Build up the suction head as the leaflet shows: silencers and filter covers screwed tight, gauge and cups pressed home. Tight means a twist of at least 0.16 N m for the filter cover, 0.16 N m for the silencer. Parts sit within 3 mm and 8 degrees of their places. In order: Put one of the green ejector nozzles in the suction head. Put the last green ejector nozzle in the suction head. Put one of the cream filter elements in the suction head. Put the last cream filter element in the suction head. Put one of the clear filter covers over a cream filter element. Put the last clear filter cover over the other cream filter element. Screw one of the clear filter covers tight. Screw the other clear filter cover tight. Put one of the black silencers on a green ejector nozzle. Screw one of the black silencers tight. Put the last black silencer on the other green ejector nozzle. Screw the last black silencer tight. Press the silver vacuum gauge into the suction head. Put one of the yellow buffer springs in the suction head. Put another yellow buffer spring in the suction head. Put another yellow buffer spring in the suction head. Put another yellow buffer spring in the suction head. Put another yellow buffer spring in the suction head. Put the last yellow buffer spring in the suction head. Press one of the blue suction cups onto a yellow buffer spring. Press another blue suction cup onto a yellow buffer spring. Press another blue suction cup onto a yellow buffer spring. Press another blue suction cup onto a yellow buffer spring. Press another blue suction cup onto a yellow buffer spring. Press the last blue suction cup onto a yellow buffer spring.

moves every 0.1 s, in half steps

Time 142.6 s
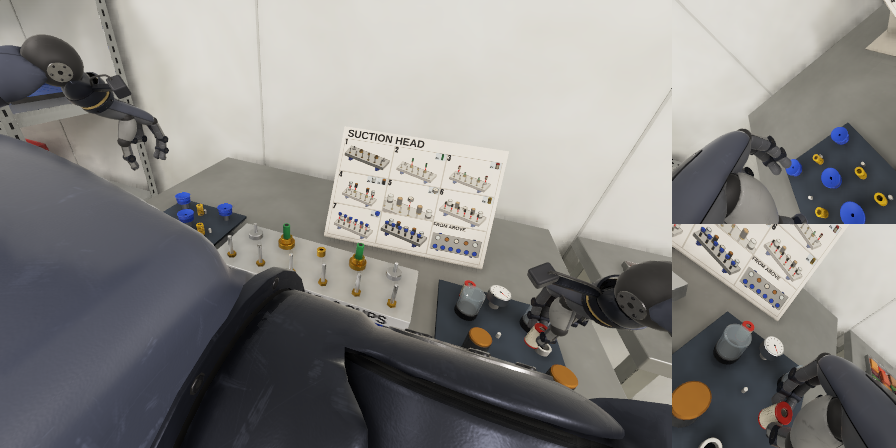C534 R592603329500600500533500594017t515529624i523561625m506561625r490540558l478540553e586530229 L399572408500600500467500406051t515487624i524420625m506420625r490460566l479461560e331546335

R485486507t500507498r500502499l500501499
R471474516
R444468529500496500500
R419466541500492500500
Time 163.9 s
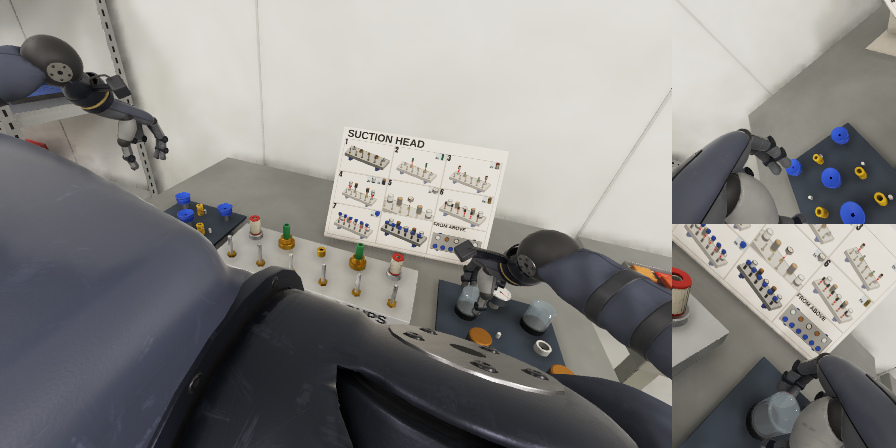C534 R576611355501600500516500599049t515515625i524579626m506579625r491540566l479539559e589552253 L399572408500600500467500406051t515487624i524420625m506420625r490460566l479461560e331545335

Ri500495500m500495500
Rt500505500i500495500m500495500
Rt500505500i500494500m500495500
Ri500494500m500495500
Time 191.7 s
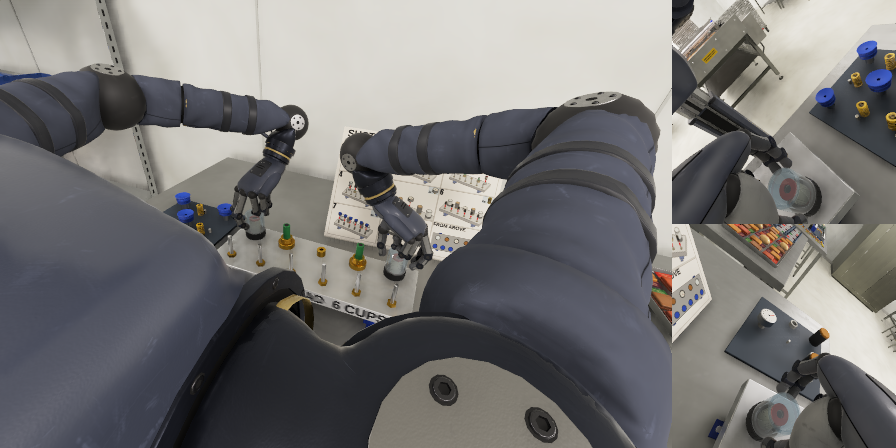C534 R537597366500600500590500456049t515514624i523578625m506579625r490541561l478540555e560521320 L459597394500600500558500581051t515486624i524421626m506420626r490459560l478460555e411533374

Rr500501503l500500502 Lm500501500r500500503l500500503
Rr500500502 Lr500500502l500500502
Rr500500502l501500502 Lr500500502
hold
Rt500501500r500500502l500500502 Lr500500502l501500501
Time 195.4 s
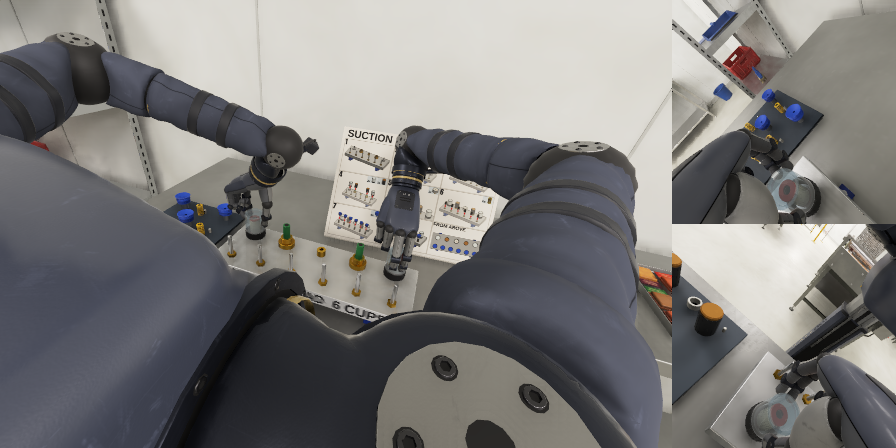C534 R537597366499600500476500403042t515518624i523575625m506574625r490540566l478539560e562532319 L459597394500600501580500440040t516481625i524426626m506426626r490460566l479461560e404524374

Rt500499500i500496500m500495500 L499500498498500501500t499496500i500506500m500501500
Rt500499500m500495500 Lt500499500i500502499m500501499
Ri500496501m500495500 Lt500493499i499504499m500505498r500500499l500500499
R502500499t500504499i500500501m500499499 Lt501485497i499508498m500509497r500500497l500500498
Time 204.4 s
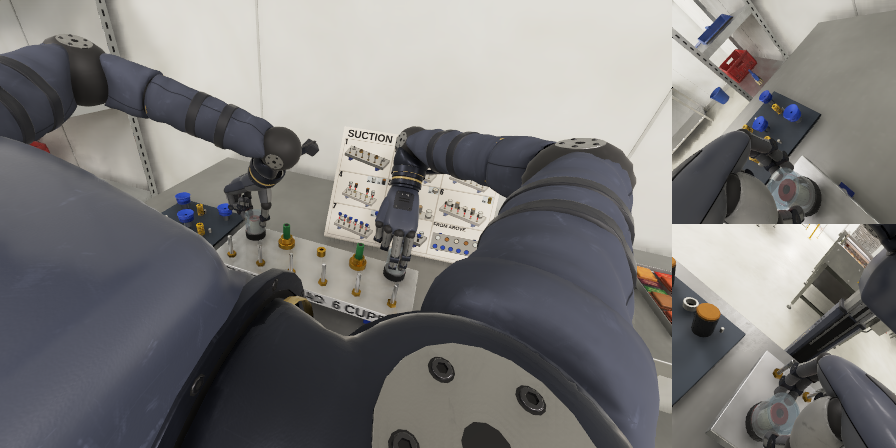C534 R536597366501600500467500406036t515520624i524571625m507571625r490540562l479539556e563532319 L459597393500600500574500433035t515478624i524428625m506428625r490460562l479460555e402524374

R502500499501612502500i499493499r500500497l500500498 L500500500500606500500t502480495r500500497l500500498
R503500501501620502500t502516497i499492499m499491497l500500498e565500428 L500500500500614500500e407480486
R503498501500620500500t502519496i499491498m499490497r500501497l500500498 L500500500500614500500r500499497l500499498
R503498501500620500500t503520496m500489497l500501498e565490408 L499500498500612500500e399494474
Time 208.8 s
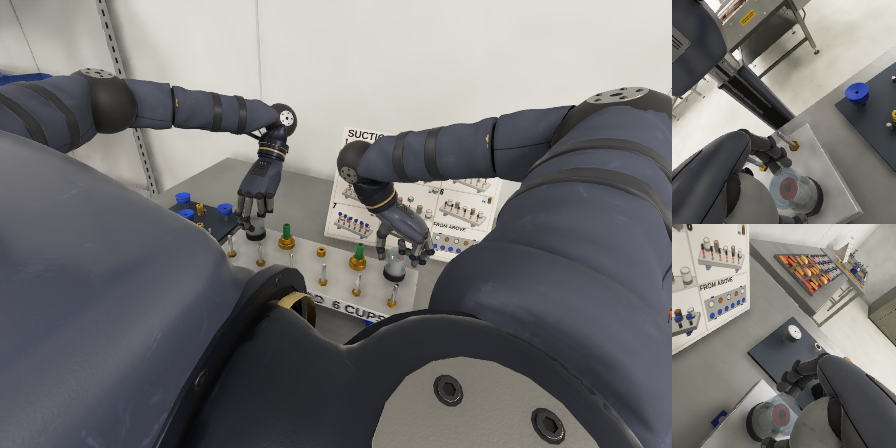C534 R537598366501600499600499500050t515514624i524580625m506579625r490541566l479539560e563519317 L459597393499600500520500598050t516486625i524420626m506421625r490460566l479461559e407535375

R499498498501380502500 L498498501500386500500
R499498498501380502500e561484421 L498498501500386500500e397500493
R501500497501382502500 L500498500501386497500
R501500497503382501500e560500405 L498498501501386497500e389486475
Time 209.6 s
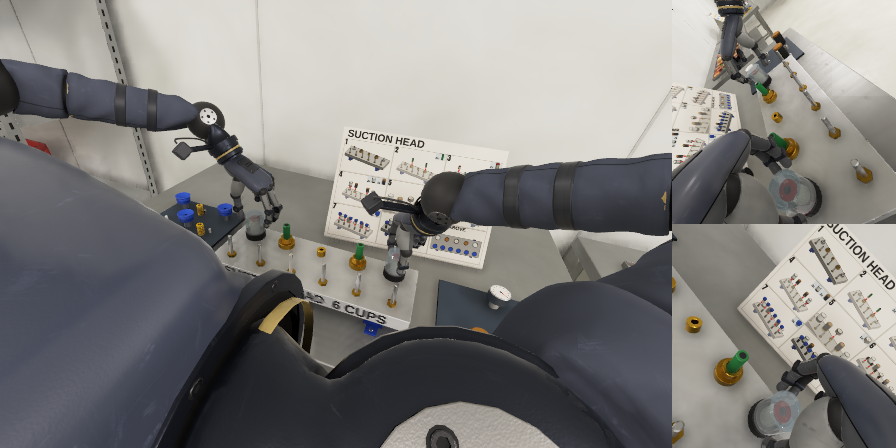C534 R537598365501600499494501600050t515514624i524580625m506579625r490541566l479539560e583516285 L459597393499600500402499522050t515486625i524420626m506421625r490460566l479461559e369530368

R503498501501434502500 L500500500499436498500
R501498502503444501500 L500500500499446498500
R503498503503452501500e506512494 L500500500502452499500e499452490
R503500503500452500500e518546490 L502500499500454500500
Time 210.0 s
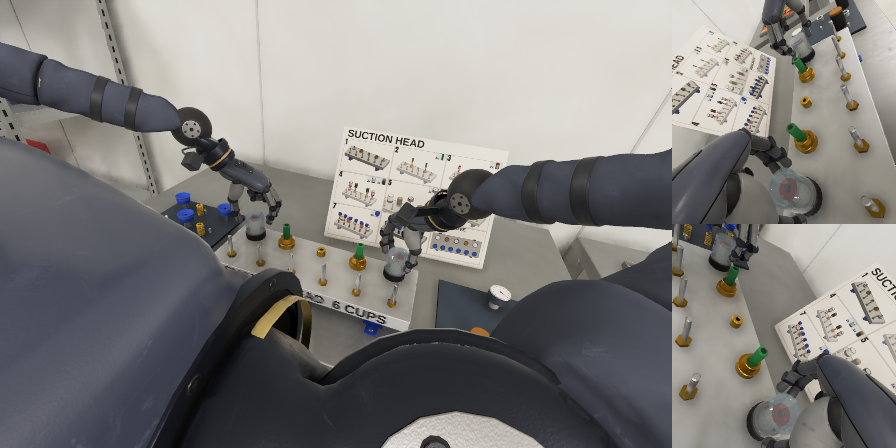C534 R536597366500600500459500591050t515514624i524580625m506579625r490541566l479539560e583513283 L459597393500600500401500485050t515486625i524420626m506421625r490460566l479461559e365522365

R502502499500450500500e520562489 L502500499500454500500
R502502499500448500500e515562495 L499500498500452500500e507472496
R500498500500446500500 L499500498498450501500e494510500
R498498501500444500500 L498500501500448500500e491536505
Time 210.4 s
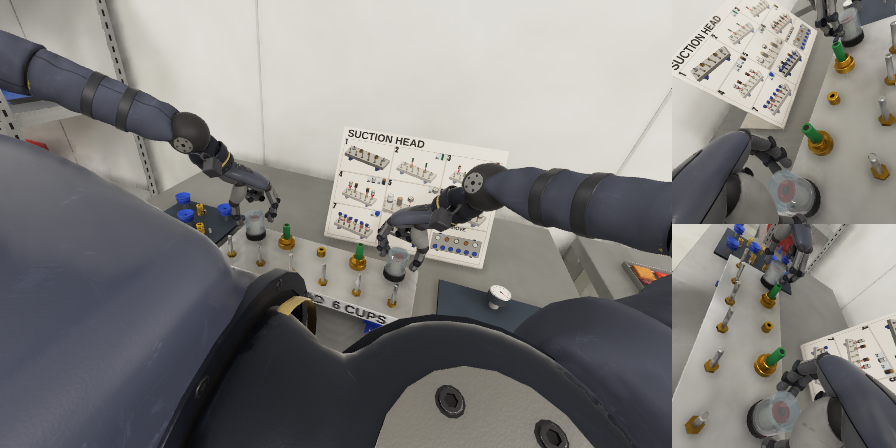C534 R537597366500600500424500565050t515514624i524580625m506579625r490541566l479539560e586526282 L459597393500600499415499448050t515486625i524420626m506421625r490460566l479461559e366516364

R496500501501444502500 L499500503500446500500e492546507
R500502500500436500500 L501498502500436500500e504544511
R502502499500420500500 L501500502500422500500
R501500502500406500500 L503500501503412501500
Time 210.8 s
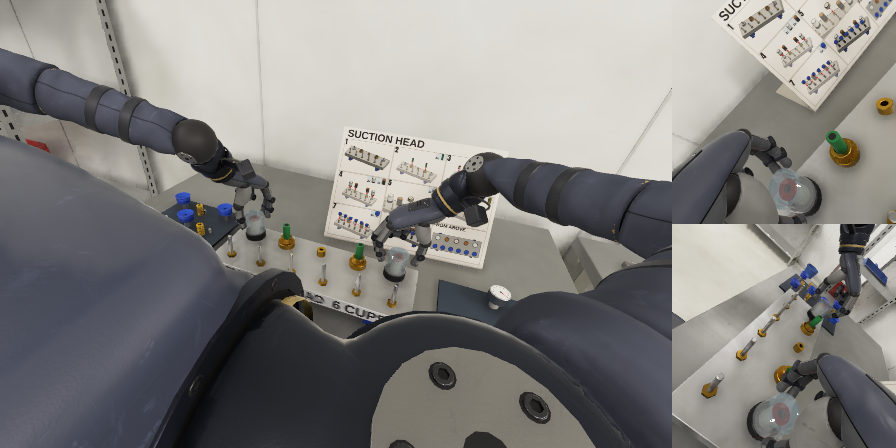C534 R537597366500600500401500517050t515514624i524580625m506579625r490541566l479539560e584531290 L459597393500600499452500412050t515486625i524420626m506421625r490460566l479461559e368525367

R500502500500394500500e456514584 L503500501501400502500e579498531
R500500500500386500500 L503500501500390500500
R499500503499382498500e435502591 L500500500501386502500e604506527
R499500503499380498500 L499502498499386503500
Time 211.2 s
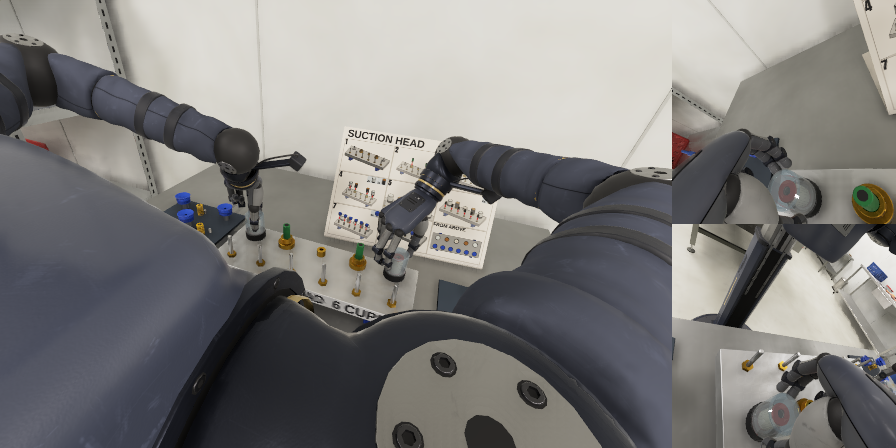C534 R536598366499600500423500437050t515514624i524580625m506579625r490541566l479539560e573534308 L459597394501600500531500405050t515486625i524420626m506421625r490460566l479461559e386526373

R500500500499380498500e435494572 L499500498499386503500e597514513
R500500500499388496500t500504500i500496500m500496500 L501502496499394503500t500496500i500505500m500504500e592486504
R502498499501430496500t500505500i500495500m500495500 L501500497501434502500t500495500m500505500e563476499
R502500499t500505500i500495500m500495500 L501498497501476502500t500495500i500506500m500505500
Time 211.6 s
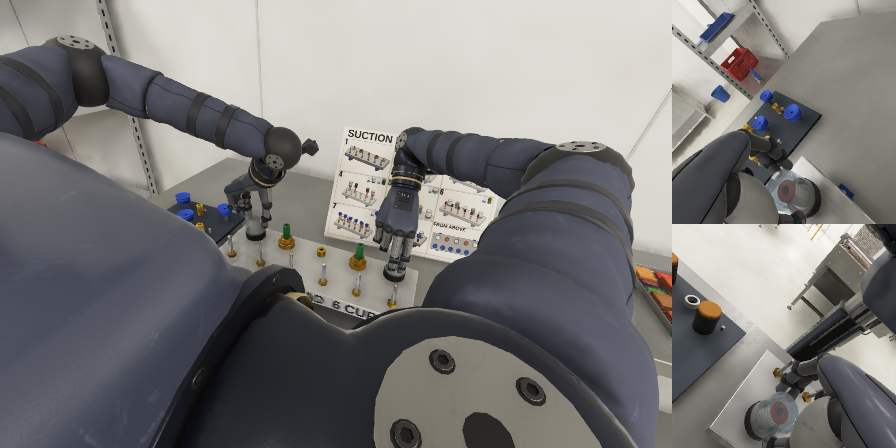C534 R536598366499600500476500403043t515518625i524576625m506575625r490541566l479539560e562533320 L459597394500600501580500440043t515483625i524425626m506425625r490460566l479461559e403525374

R502500499501496497500t500504500i500495500m500495500 Lt500495500i500506500m500505500
Rt500499500i500495500m500495500 Lt500495500i500506500m500505500
Ri500495500m500495500 L500500500t500496500i500501500m500500499
Rt500504499i500498499m500499499 Lt500496499i499503499m500502499
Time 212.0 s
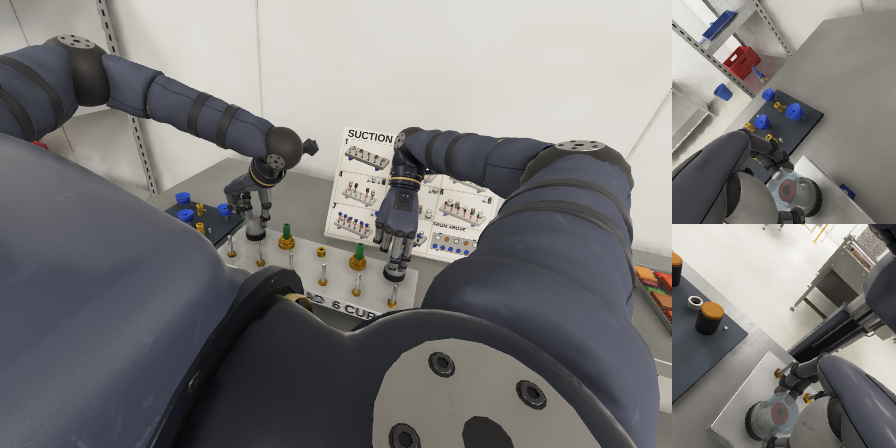C534 R536597366500600500477500403039t515517625i524572626m506571626r490541566l479539560e562533320 L459597393500600500580500440038t515480625i524427626m506427625r490460566l479461559e404525374

R502500499500500500500t501512498i499495499m500496498r500500499l500500498 Lt501488497i499507498m500506498r500500498l500500498
Rt501520496i499492498m500492497r500500497 Lt501481495i498512497m500510497r500500497l501500497
Rt502521496i499490498m500490497l501500497 Lt502481495m500510497
R500500500500508500500i499489498r500500497 L500498500500506500500t502480496i498512498r500500497l501499497
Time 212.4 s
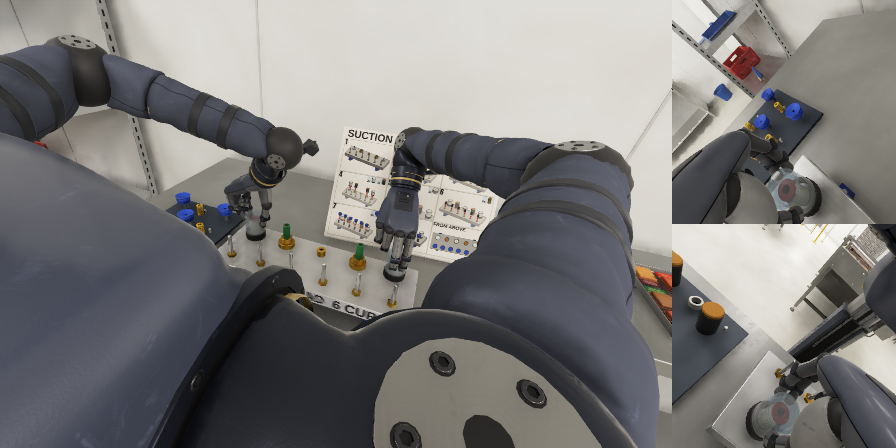C534 R537598366500600500476500403036t515520624i524571625m506571625r490541563l479539557e562533320 L459597393500600500580500439035t515478624i524428625m506428625r491460563l479461557e404525374

R499500498500550500500m500490497r500500497l501500497 L500498500500546500500m500510498r500500497
R501500497500594500500t501513497i499493498m500492498e543508459 L500500500500590500500l500500498e439476494
R501500497500616500500r500500497l500500498 L500500500500610500500t502480495r500500497l500500498
R499500498500620500500t502516497i499493498l500500498e566500424 L500500500500614500500e405484485
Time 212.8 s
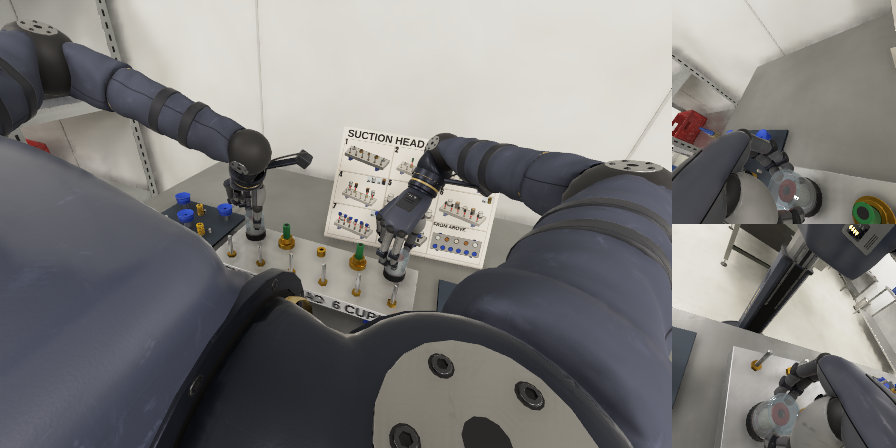C534 R536598366501600500420500440036t513519624i524570625m506571625r491540560l479539554e570534312 L459597394499600500526500403035t515479624i524429626m506429625r491460559l479460554e393521373

R502500499500620500500t503519496i499492498m499491497r499501497l500500498 L500500500499614498500i499510498r499499497l500499498
R502500499500618500500t504521495i499491498m499490497l500501498e562490406 L499500498499612498500e398496472
R502500499503612501500 L499500498500604500500
R502500499503606501500r500501499l500501499e540480416 L499500498500598500500t501480495r500499499l500499499
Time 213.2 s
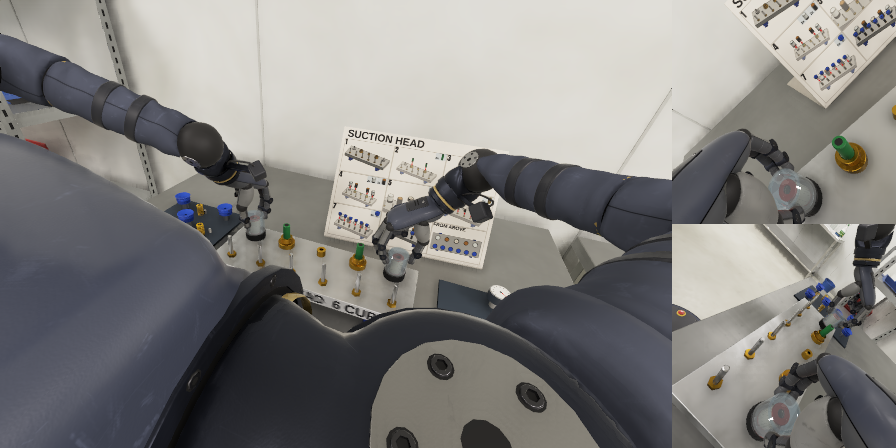C534 R537598366501600500402501521035t514520624i524570625m506571625r490541557l479540552e582533294 L459597393499600500448500415035t516479624i524429626m506429625r490459557l478459552e372520368

R502500499503590501500t503520496r500501499l500501499 L499500498497584499500e459482478
R501500497503570501500 L499500498497568499500
R501500497501560502500 L500500500500556500500i499511497r500498499l500500499e498478492
R501500497500556500500e501458479 L500500500500552500500
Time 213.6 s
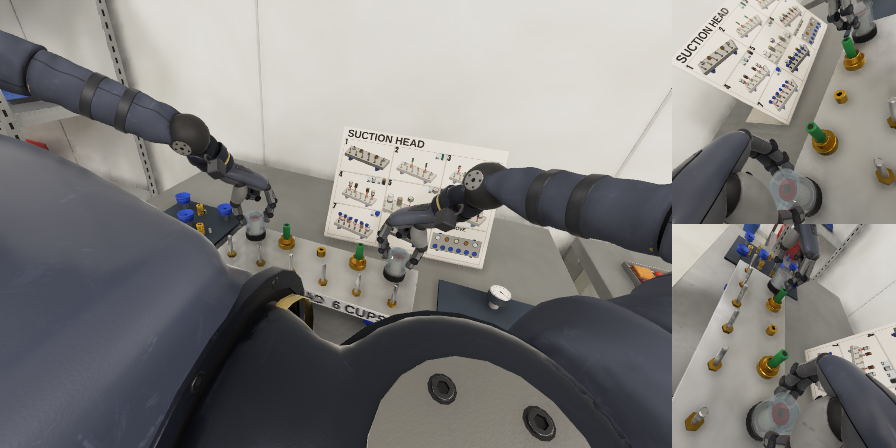C534 R537598366500600500426500568035t515521624i524571625m506571625r490542556l478541551e586528283 L459597393499600501413500450035t515479624i524429626m506428625r490458556l478458551e367516364

R500500500499554498500 L500500500500550500500e492518501
R499500498499554498500 L500500500500550500500e480558504
R499500498500554500500t502518496m500490497r500501499l500501499e498476492 L500500500499552498500e481574506
R499500498500554500500t502514497i499492499m500492498e505508490 L500500500497554499500e492574509
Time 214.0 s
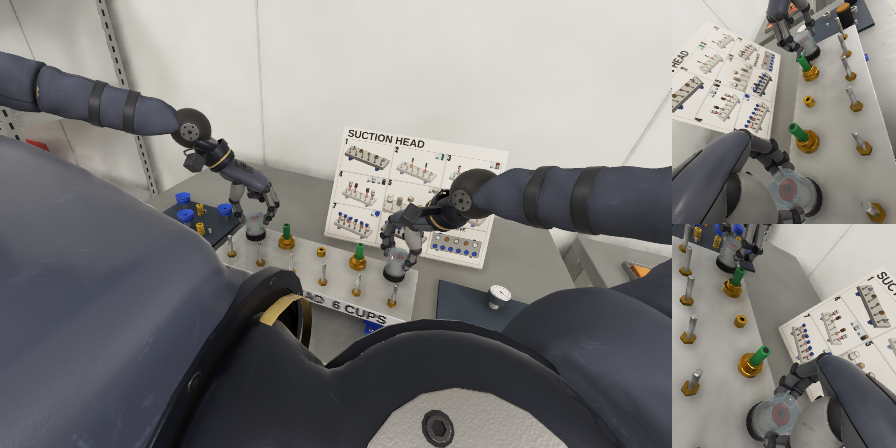C534 R536598366500600500459500591035t514521624i524571625m506571625r490543556l478542551e585519281 L459597393500600500401500486035t516479624i525429625m506429625r490457556l478458551e364525365

R499500496500556500500t503517496m500491497e508530493 L502500499500554500500e503570510
R499500496500566500500t503518496i498490498m500490497e510548499 L501500497501564502500e515574514
R499500498500578500500t503519495m500489496 L499500498500574500500
R500500500499588498500 L498500501500584500500
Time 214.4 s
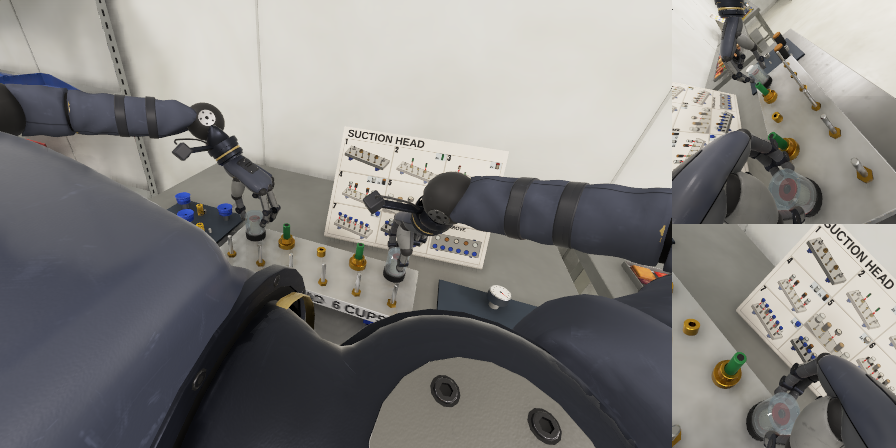C534 R537598366499600500502500600035t515521624i524571625m506572625r490543556l478542550e586526282 L459597393500600500404500528035t516479624i525429625m506429625r490457556l478458551e367540367

R497500499499602498500t503519496 L500500500500598500500
R497500499499614498500 L500500500500608500500
R497500499499620498500e445502602 L500500500500612500500e607500524
R497500499499622498500 L500500500501614502500e609486519
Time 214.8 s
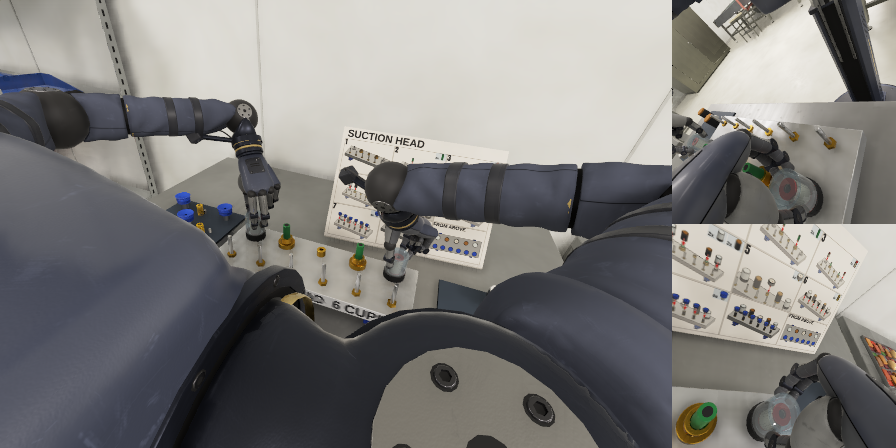C534 R537598366499600501581500559035t513521624i524570625m506572625r490543556l478542550e579528299 L459597394501600500460501592035t518479624i525429625m506429625r490457556l478458551e386543373

R499500498497620499500 L497500499503616501500t498480495i498510498m500508497
R499500496496620499500e433492579 L497500499503616501500e594482505
R498500494497622499500t510520496e426458570 L497500499501614502500t493480495e583464503
R497498497499610498500e431450554 L500498500501604502500e569452499
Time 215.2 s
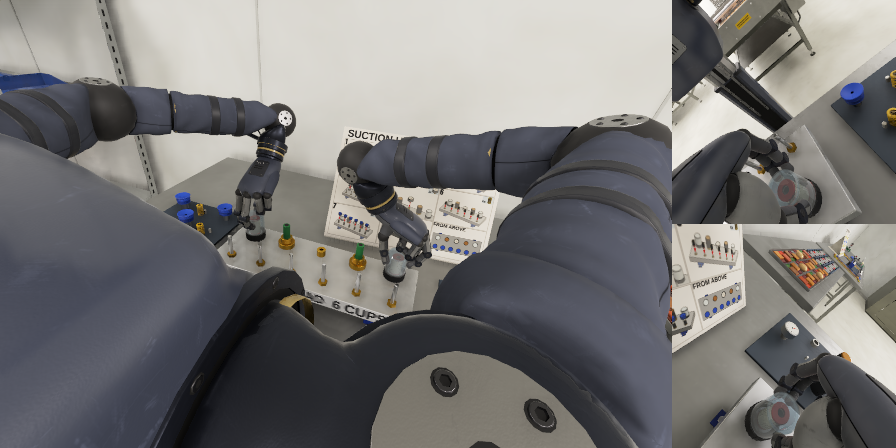C534 R537598365500600500597500475032t506524623i524571625m506569624r490543556l478542550e565525316 L458598393500600500542500591031t525476624i524431625m506429625r490457556l478458551e406539375

R498498501500566500500t516518496i498489497 L502498499501566502500t485482495m501509497
R500498506500524500500e483490512
Rt519514497i498488497m500493498 Lt483484495i500505499
hold
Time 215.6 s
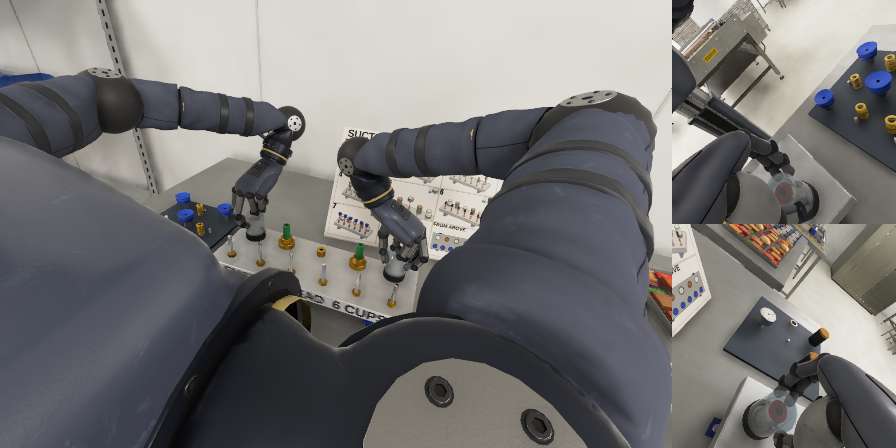C534 R536598365501600499590499457029t505526623i525571625m506569624r490543556l478542550e560521320 L457597394499600500557500582029t525475624i524433625m506429625r490457556l478458551e410535374

Rt512509499i498492498m500496499 Lt490490497i500503499m500506498
Rt504502500i499498500m500498500 Lt496497500i500501500m500502500
Rt500499500i500501500m500501500 L513498496t500501500i499499500m500499500
R502498506t501498500i500502500m500502500 Lt499502500i499498500m500498500
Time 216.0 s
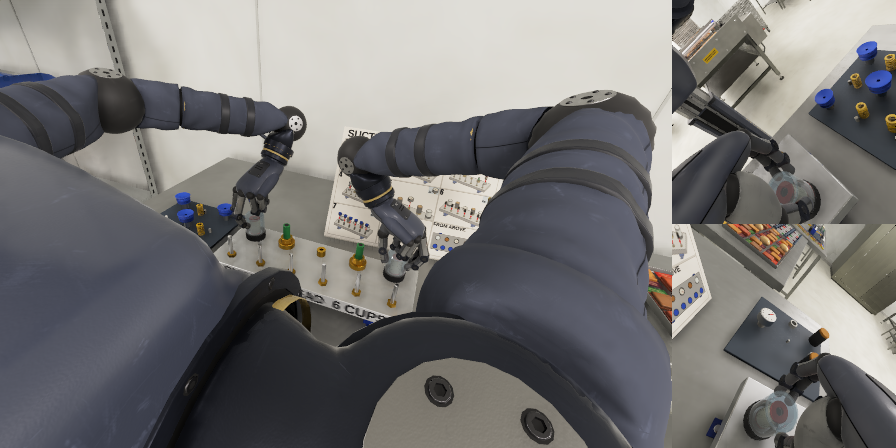C534 R536598365501600500590499457033t503524623i525573626m506571625r490543556l478542550e560521320 L458597394499600500558501582032t528476624i524431625m506428625r490457556l478458551e411535374

R501498504501502502500t501497500i500503499m500503499 L510500497t498504500i499497500m500497500
Rt502495501i500504500m500503500 Lt497504500i499496500m500496500
Rt507488501i500508500m500510500r500499502l500499501 Lt492510500i500490500m500492500r500501502l500501501
Rt510489501i499506500m500508500r500498506l501498505 Lt491509501i500489500r500502506l501502505
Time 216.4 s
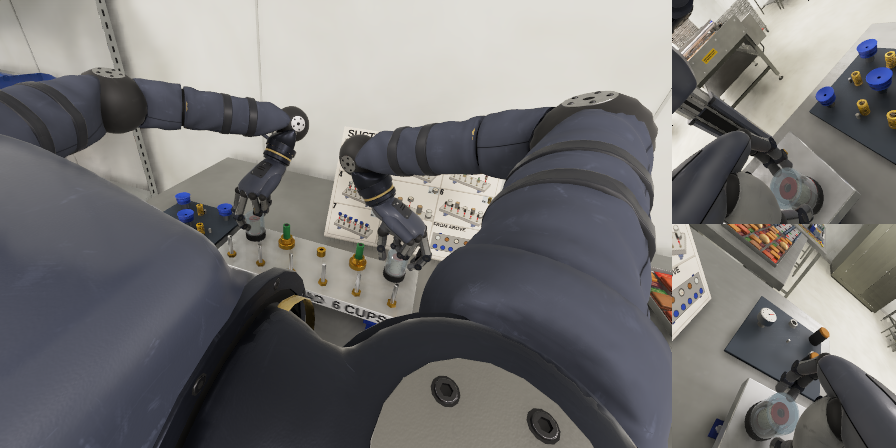C534 R537598366500600500590500456049t508515624i525579625m506578625r490542557l478541551e560521320 L459597393500600500558500581047t522484624i524422625m506421625r490458557l478459551e411535374

Rt508494501m500505501r500499504l501497505 L498500501t492506500i500493500r500502504
Rr500499506l501498506 Lt495502500i500499500r500503504l501502504
R500500500t502501500r500499505l500500503 L498500501r500501505l500501504
Rr500499505l500501503 Ll500500504
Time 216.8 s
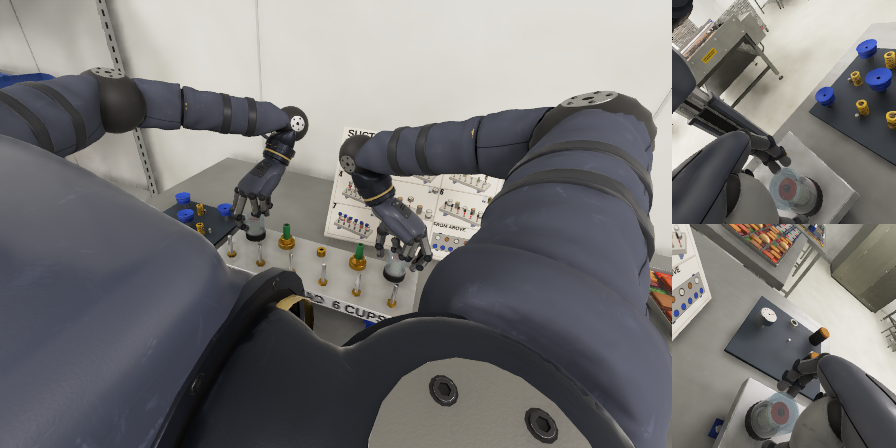C534 R537598366500600500590500456054t514512624i524581625m506581626r490540564l478539558e560521320 L459597393500600500558500581054t516488624i524418625m506419625r490460564l478461558e411535374

Rr500500502l500500502 Lt499500500r500499503
R500498500r500500501 L500498500
R500492500 L500492500r500500501
R501476502 L500476500e497482499
